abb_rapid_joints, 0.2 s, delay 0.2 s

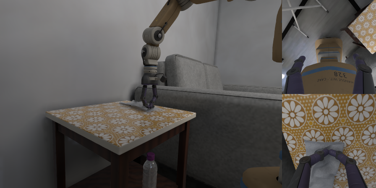R joints -32 117 -13 99 -29 11 76, 285 -573 521, -1 1 -100, 79 62 0, 0, tips 0 -8 144, 0 6 144. L joints 170 -11 -104 83 -66 70 -79, 284 -10 919, 0 0 -100, 0 -100 0, 126, tips 0 75 146, 0 -74 147. Torso joints 208. Camera 386 98 650, -9 -99 -11, -100 9 3
T_ROB_R: MoveAbsJ [-32.1,116.9,-13.4,99.4,-29.3,11.5,75.8], vmax, fine, tool0;
T_ROB_R: g_MoveTo 0.0;
T_ROB_R: Set_thumb [0.0,-8.0,143.8];
T_ROB_R: Set_index [0.0,5.9,143.7];
T_ROB_L: MoveAbsJ [169.7,-10.6,-103.9,82.6,-66.2,70.5,-79.3], vmax, fine, tool0;
T_ROB_L: g_MoveTo 126.1;
T_ROB_L: Set_thumb [0.0,74.6,146.0];
T_ROB_L: Set_index [0.0,-74.0,146.5];
Set_torso [208.1];

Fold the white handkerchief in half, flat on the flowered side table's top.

T_ROB_R: MoveAbsJ [-31.9,116.8,-13.6,99.5,-29.2,11.2,75.7], vmax, fine, tool0;
T_ROB_R: g_MoveTo 5.9;
T_ROB_R: Set_thumb [0.0,-11.3,145.8];
T_ROB_R: Set_index [0.0,11.3,147.1];
